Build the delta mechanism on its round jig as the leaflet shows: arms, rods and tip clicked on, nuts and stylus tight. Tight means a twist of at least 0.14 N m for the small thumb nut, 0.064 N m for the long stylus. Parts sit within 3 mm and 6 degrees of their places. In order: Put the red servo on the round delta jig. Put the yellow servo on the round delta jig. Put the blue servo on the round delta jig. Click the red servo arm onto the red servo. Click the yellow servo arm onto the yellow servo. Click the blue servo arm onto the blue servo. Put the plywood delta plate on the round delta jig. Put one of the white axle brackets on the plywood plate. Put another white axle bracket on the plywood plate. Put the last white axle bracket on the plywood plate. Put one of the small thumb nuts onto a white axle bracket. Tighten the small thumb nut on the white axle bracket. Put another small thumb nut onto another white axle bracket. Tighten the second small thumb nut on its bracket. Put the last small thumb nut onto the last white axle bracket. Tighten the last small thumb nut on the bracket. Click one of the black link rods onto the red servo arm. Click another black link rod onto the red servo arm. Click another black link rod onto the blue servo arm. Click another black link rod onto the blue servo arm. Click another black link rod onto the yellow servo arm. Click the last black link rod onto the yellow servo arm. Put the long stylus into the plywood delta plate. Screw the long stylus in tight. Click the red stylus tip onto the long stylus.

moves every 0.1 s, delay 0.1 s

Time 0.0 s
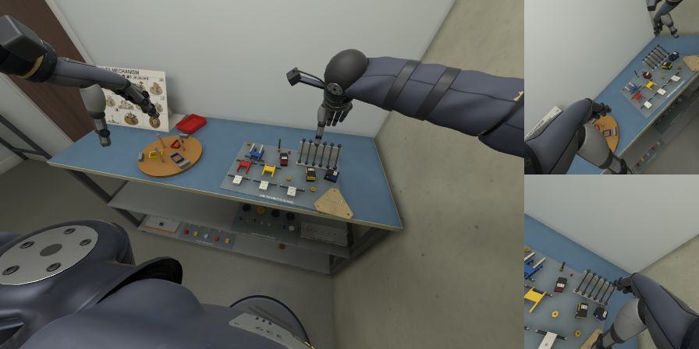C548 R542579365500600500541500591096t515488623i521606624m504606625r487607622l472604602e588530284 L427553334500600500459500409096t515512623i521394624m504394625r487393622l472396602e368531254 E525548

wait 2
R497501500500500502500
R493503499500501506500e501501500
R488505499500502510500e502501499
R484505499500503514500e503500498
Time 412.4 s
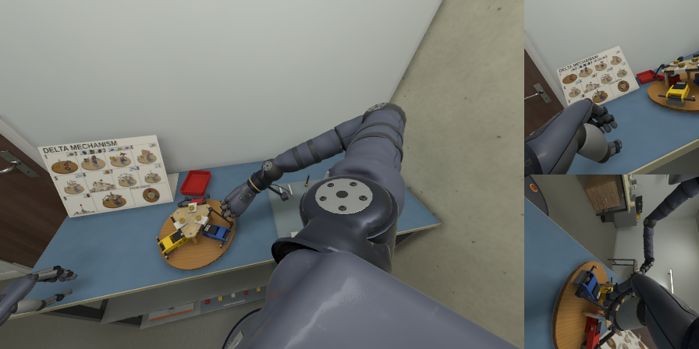C546 R468635340436572527460499408004t515538624i524556625m506557625r490541564l479539558e571556350 L361642282527588538519534408020t515470624i521436626m504436625r488435622l473433610e401610181 E445546

R549498520498510501500m500503500e541494464
R548501521498510501500l500500501e541505459
R547502520498510502500r500499501e538511456
R548503519498509502500e533515453 Le500500500
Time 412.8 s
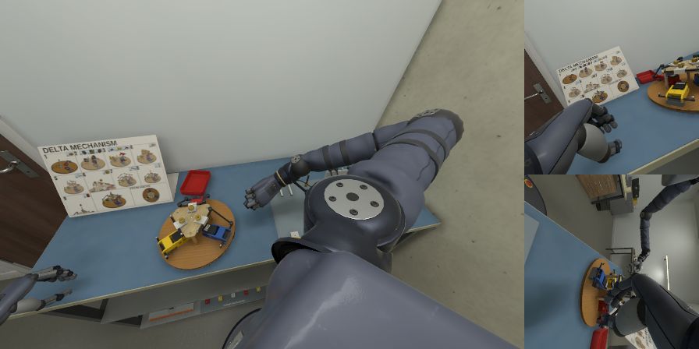C546 R489633349439572534447496415015t515531624i524562625m506562625r490541565l479539560e588552335 L361642282527588538519534408020t515470624i521436626m504436625r488435622l473433610e401610181 E445546

R548503520499509501500e529520451
R547502520499510501500e523525451
R548503520499510501500e516529454
R548503520499510501500e510529459
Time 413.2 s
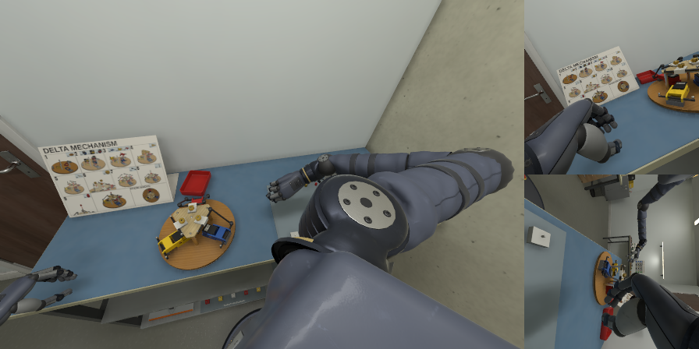C546 R510635358443571541436493424016t515531624i524562625m506562625r490540566l479539560e600561314 L361642282527588538519534408020t515470624i521436626m504436625r488435622l473433610e401610181 E445546

R547503520499509501500
R547503520499509501500
R548502520499510501500
R548502520499510502500
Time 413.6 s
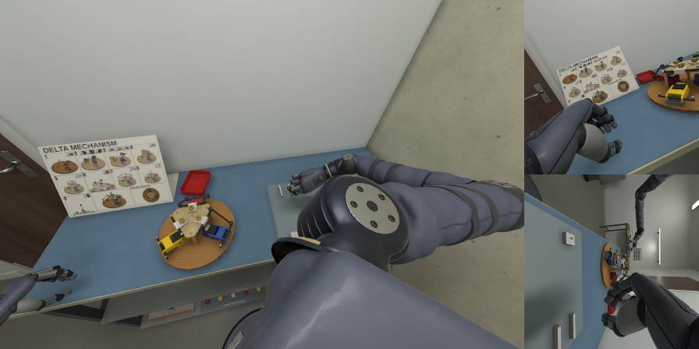C546 R531636367447571548426490433016t515531624i524562625m506562625r490540566l479539560e604570300 L361642282527588538519534408020t515470624i521436626m504436625r488435622l473433610e401610181 E445546

R547502520499510502500
R547502521499510502500
R548502521500510501500e497514496
R547503520500510501500
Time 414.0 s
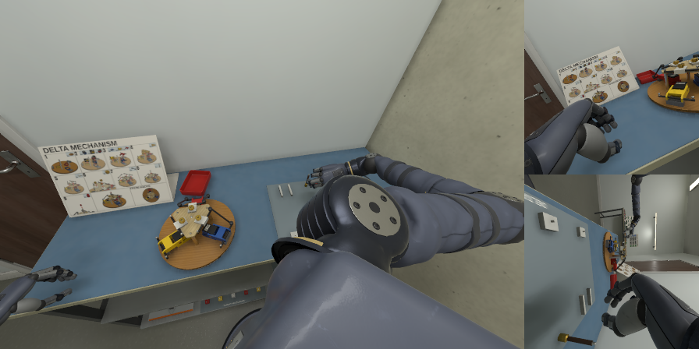C546 R552636376453570554418486445016t515531624i524562625m506562625r490540566l479539560e604573296 L361642282527588538519534408020t515470624i521436626m504436625r488435622l473433610e401610181 E445546

R547503520499510501500e495515505 L500500500
R547504520499510502500e493517509
R547507520500510502500e491519513
R541510518500508501500e489518516
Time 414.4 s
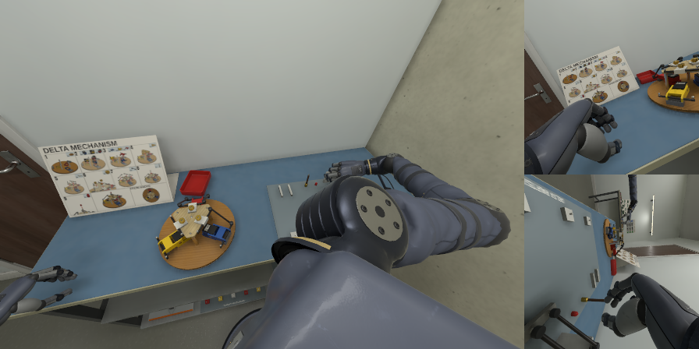C546 R574638385459569560411483458016t515531624i524562625m506562625r490540566l479539560e601580297 L361642282527588538519534408020t515470624i521436626m504436625r488435622l473433610e401610181 E445546

R532512514500507500500e490516517
R520512510500505500500e490513512
R510511505500504500500e493511507
R504507501e496507502
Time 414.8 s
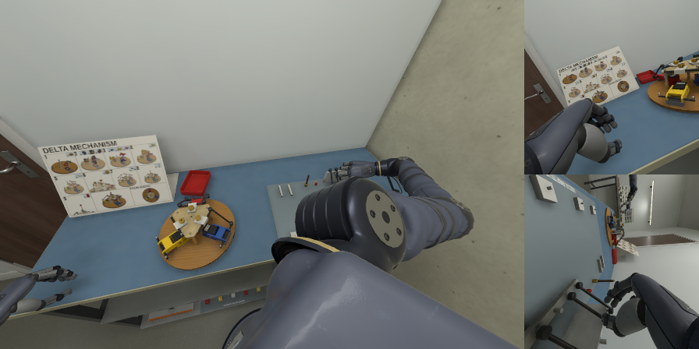C546 R586643390463568563408482466016t515531624i524562625m506562625r490540566l479539560e597588304 L361642282527589538519534408020t515470624i521436626m504436625r488435622l473433610e401610181 E445546

R501503500
hold
hold
hold
R500501501
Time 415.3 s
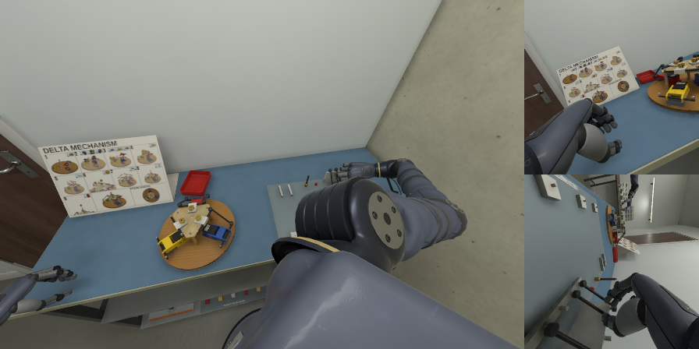C546 R586645391464568564407482467016t515531624i524562625m506562625r490540566l479539560e596590304 L361642282527588538519534408020t515470624i521436626m504436625r488435622l473433610e401610181 E445546

R499503502
R499510502
R500516500
R500514500
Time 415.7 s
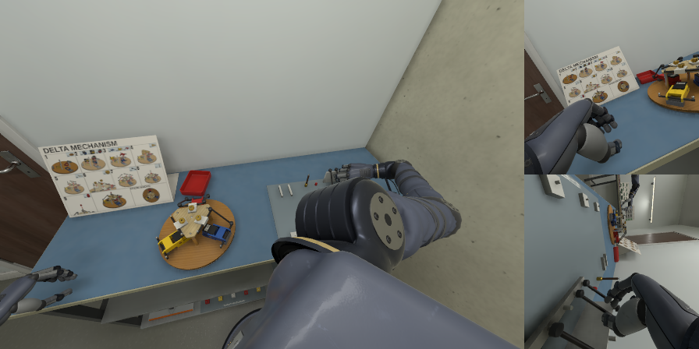C546 R586648391464568564407482467016t515531624i524562625m506562625r490540566l479539560e595591306 L361642282527588538519534408020t515470624i521436626m504436625r488435622l473433610e401610181 E445546

R500509500
R500504500
hold
hold
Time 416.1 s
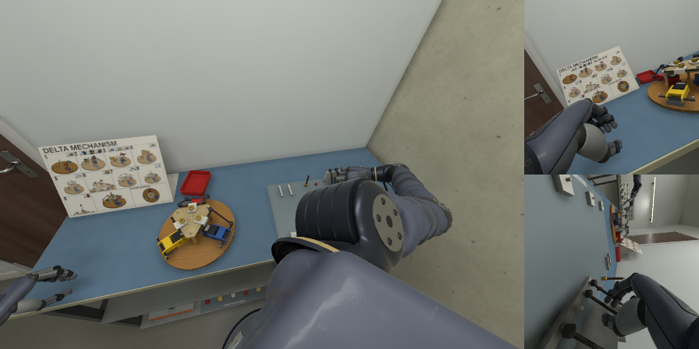C546 R586651391464568564407482467016t515531624i524562625m506562625r490540566l479539560e593593308 L361642282527588538519534408020t515470624i521436626m504436625r488435622l473433610e401610181 E445546

Rt500505500i500495500m500495500
R500500500
Ri500495500m500495500
Rt500504500i500495500m500495500
Rt500504500i500495500m500495500
